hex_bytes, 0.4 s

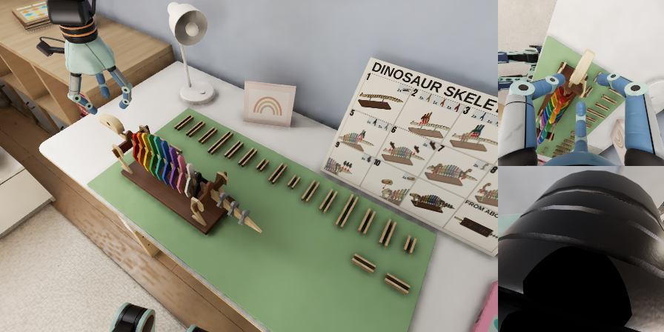R -328 403 521, -7 100 -3, 58 6 81, 56, tips 0 -36 146, 31 18 146, -31 18 146. Base. Camera 600, 0 78 63, 100 0 0

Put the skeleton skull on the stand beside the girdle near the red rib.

AA67C953E8008008009B9800800800800800800800800800800800800
